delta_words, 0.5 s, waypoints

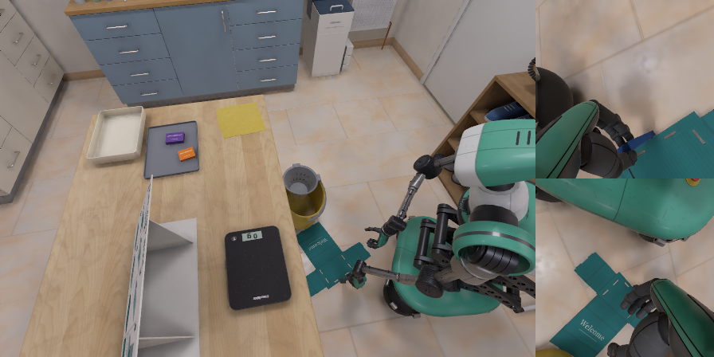R 516 1334 511, -55 72 43, 38 67 -64, 50, tips 15 14 124, 21 79 126, 4 79 126, -12 80 122, -27 82 110. L 431 1542 338, -16 88 44, -48 -46 74, 10, tips 15 -33 124, 21 -58 126, 4 -58 126, -12 -50 122, -27 -52 109. Base. Camera 1657, -2 83 55, 100 2 0

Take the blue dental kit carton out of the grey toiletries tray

R left 1 tipaway 0t500500500i500500500r500500500l500499500 L up 35 tipaway 1 close 10t501487497i499508497m500504499l500500500 B500500500
